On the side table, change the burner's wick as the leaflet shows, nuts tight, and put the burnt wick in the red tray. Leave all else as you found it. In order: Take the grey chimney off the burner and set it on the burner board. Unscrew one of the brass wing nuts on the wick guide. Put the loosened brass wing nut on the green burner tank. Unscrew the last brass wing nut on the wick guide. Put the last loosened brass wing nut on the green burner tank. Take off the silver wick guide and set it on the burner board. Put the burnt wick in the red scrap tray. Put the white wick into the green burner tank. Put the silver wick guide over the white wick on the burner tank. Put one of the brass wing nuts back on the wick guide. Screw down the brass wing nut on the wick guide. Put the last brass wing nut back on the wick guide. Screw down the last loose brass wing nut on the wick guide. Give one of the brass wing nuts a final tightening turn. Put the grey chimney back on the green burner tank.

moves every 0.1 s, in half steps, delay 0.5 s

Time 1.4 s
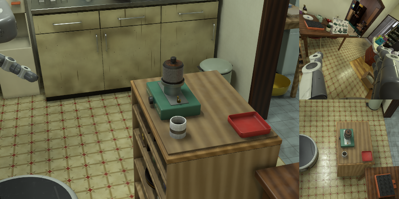C531 R414594442579534449465457417152t500408676i530590678m500590678r470590678e387485517

hold
R500504500
R500516500e500516500
R500532500e500532503
R500544500e500544497
R500550500e504548489
R500548500e504546492
R500542500e502542499
R500540503e498540501
R498538501e498540501
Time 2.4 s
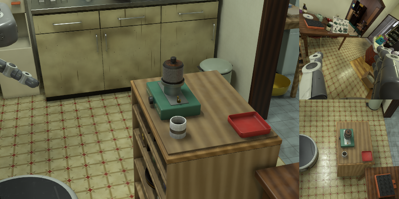C531 R414600442579535449465457417152t500408676i530590678m500590678r470590678e388488517

R500538500e500538503
R502538499e500538503
R500530500e496534511
R498516501e493520513
R498504501
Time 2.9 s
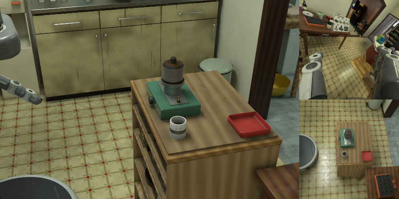C531 R414613442579534449465457417152t500408676i530590678m500590678r470590678e388503515

hold
hold
hold
R524500502501498502500t500501500i500499500m500499500r500499500
R552500502504496502500t500510500i500490500m500490500r500490500
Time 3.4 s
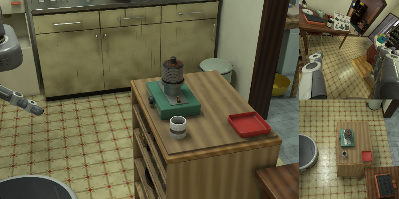C531 R414619442579534449465457417152t500408676i530590678m500590678r470590678e387510518

R577500508507494502500t500512500i500488500m500488500r500488500
R592500514508494504500t500511499i500489499m500489499r500489499
R598498528508494504500t500508499i500490499m500490499r500490499e520490545
R596498542508492504500t500507500i500489500m500489500r500489500e517490548
R592500553508492504500t500506500i500495500m500495500r500495500
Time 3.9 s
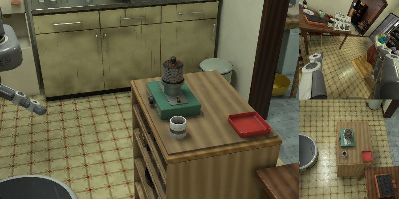C531 R417619442579535450466458416152t500408676i530589678m500589678r470589678e388509518

R585500560508492504500t500507500i500495500m500495500r500495500
R577500569507492502500t500507499i500496500m500496500r500496500
R572502576507492502500t500499500i500497500m500497500r500497500
R567502580508492504500t500508502i500492501m500492501r500492501
R562502583508492504500t500503500i500499500m500499500r500499500
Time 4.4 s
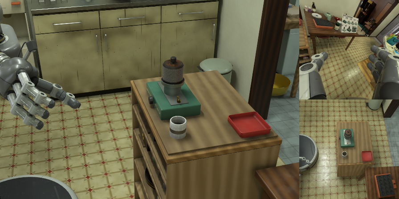C531 R443619449581541459473464411123t500424676i530570678m500570678r470570678e392507529

R558504587508492504500t500508500i500496500m500496500r500496500
R554504589508492504500t500500499i500502500m500502500r500502500
R550506593508492504500t500499499i500502500m500502500r500502500e491494535
R548506594508490504500e495494532
R544508595508490504500
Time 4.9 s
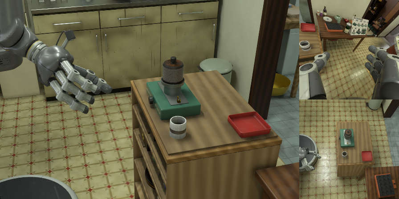C531 R465620472583547469482470406108t500432677i530563679m500563679r470563679e390503542

R543508594508492504500
R539510596508492504500
R538510597508492504500
R536512599508492504500
R535514597508490504500
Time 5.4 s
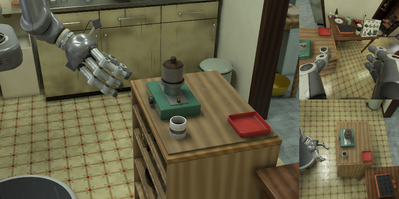C531 R479622498583552479490477403109t500433676i530565678m500565678r470565678e387501550

R533516598508490504500
R532518599510492503500
R531520598510492503500
R529524596508492504500
R529526596507490502500e529516538
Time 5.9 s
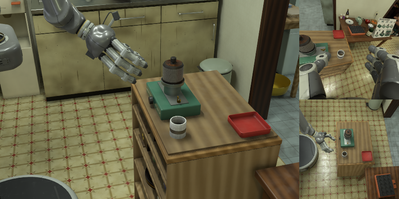C531 R488625522582556488497483401109t500432676i530565678m500565678r470565678e387501556

R529530596507490502500
R527534590508492504500
R525538582508494504500
R523540568507494502500
R521536552506494501500
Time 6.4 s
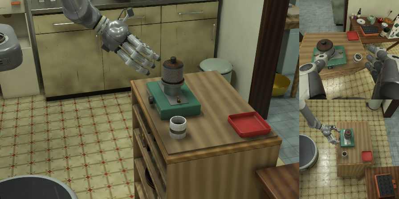C531 R498631552581559500506492400109t500432676i530565678m500565678r470565678e395505565

R514526535504494502500
R509518521503496500500
R503510508
hold
R500500500
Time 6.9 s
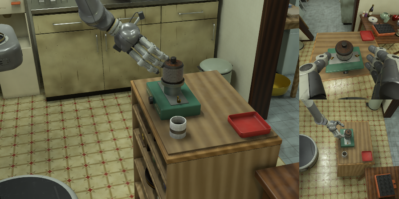C531 R505642573579561508512499401110t500432676i530565678m500565678r470565678e405512574

hold
R500500500
hold
R502502499
R517508499
